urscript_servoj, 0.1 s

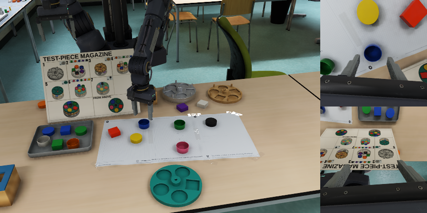R joints 0 -4 2 107 -20 78 6, 345 -284 367, 0 0 -100, 0 -100 0, 110. L joints -19 70 -1 69 -23 51 -7, 559 8 62, 0 0 -100, -66 -75 0, 62. Torso joints 527. Base. Camera 1547 -141 722, -83 19 -53, 24 97 -3
servoj([0.0054, -0.0617, 0.0384, 1.8657, -0.3547, 1.3631, 0.1112]) # right
rq_move(0) # right
servoj([-0.3313, 1.2135, -0.0257, 1.2010, -0.4016, 0.8822, -0.1173]) # left
rq_move(111) # left
set_torso([0.527])
set_base([0.000, 0.000, 0.0000])

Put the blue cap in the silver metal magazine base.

servoj([-0.3219, 1.2443, -0.0306, 1.1928, -0.4057, 0.8584, -0.1179]) # left
rq_move(118) # left
